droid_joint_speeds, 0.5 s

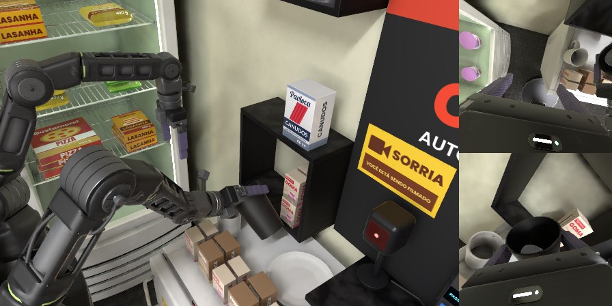R joints -26 35 -11 118 -156 38 -83, 675 -48 190, 91 12 -40, 40 -52 75, 100. L joints -36 28 -38 78 -3 79 2, 549 199 282, 0 0 -100, 0 -100 0, 110. Torso joints 594. Camera 187 -684 913, 44 69 -57, 84 -54 0

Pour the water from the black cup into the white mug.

[0.00, 0.01, 0.00, 0.00, -0.01, 0.01, -0.01, 0.14, 0.00, 0.00, 0.00, 0.00, 0.00, 0.00, 0.00, 0.00, 0.000]
